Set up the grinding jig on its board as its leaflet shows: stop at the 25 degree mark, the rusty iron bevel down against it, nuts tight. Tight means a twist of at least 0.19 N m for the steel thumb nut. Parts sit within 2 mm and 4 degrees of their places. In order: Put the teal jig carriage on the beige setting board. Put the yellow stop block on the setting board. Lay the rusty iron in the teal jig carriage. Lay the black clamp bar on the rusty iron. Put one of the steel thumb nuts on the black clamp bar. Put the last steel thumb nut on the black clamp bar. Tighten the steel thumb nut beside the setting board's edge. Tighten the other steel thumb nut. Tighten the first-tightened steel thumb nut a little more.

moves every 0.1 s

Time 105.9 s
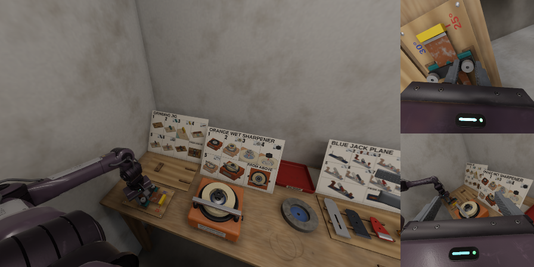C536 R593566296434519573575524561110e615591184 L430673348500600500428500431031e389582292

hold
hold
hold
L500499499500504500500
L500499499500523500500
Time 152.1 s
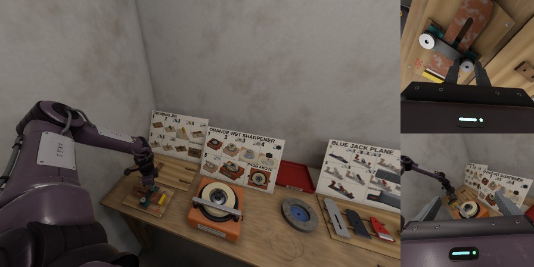C536 R593566296434519573575524561110e614591183 L437674368500600500470500595031e413547323

L499499499500446500500e501502501
L499499499500446500500e503500502
L500499499500446500500e505498503
L500499499500446500500e501502501
L500499498500450500500
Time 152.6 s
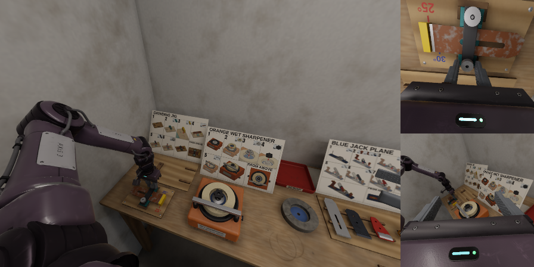C536 R593566296434519573575524561110e614591183 L437674368500600500402500522031e412547323

L499499498500469500500
L499499499500489500500
hold
L500499499
L500499499500501500469
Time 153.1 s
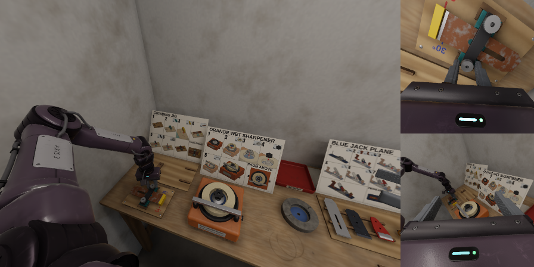C536 R593566296434519573575524561110e615591183 L436674368500600500400500494031e411549322

L500499499
hold
hold
hold
hold
